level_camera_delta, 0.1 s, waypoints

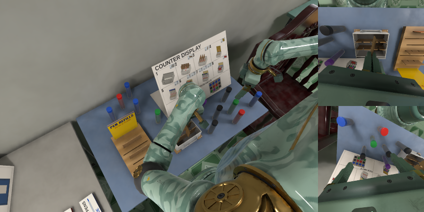R 343 688 504, -13 99 5, -37 0 -93, 110. L 98 747 358, 0 100 0, -93 0 -36, 2. Base. Camera 893, -1 86 51, 100 2 0

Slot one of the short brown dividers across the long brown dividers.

R500500500499501502500 L519503511500483500498 B500500500
